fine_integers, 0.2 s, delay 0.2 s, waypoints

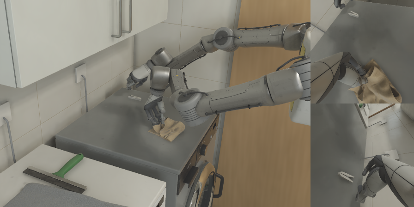R 908 -300 58, 51 -23 -83, 42 91 0, 19, tips 16 26 122, 18 75 123, 7 47 80, -11 43 71. L 649 -69 24, -47 17 -87, -81 30 50, 0, tips 17 -42 135, 25 -55 136, 6 -54 136, -11 -51 132. Camera 135 1238 787, 35 -83 -43, -91 -40 4
90843,-29954,5759,5480,24991,-1666,1861,1570,2619,12189,1752,7502,12329,663,4698,7993,-1109,4307,7143,64947,-6911,2444,15868,-22801,-6033,0,1708,-4220,13504,2509,-5494,13592,637,-5362,13649,-1125,-5140,13168

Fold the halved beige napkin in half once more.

90788,-29879,5799,5518,24986,-1696,1885,1521,2615,12184,1752,7506,12325,655,4716,7978,-1110,4298,7142,64892,-6869,2762,16763,-24046,-3922,3062,1419,-2461,13460,2533,-7613,13594,653,-7433,13610,-1127,-7729,13156
